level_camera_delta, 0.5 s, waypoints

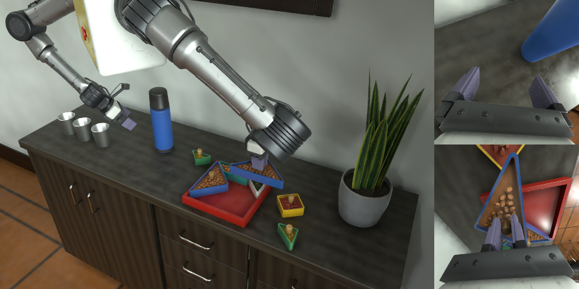R 125 733 961, 0 100 0, -51 0 -86, 18. L -371 746 1282, 58 77 27, 42 0 -91, 94. Base. Camera 1719, -1 56 83, 100 2 0

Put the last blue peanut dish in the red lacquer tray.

R373513443499504500482 L500500500 B500500500
